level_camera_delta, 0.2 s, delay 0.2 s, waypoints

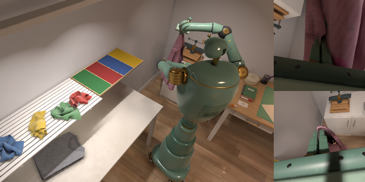R 449 781 1559, 15 57 81, 95 14 -28, 3. L 501 1170 1558, -21 57 79, -97 0 -25, 3. Base. Camera 2302, 5 70 71, 100 -8 0

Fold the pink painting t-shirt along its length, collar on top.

R499498498500498500502 L499499498500500500502 B503498493
